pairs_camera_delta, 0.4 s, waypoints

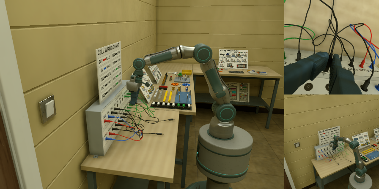R -58 52 1344, -17 96 20, -26 16 -95, 8. Base. Camera 716, 0 -94 -34

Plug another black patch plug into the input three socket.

position x=-45 y=+17 z=-10 rotation rx=+0.1 ry=-4.6 rz=-1.2 grip=-4 | base forward=+1 left=+0 turn_left=+0.0
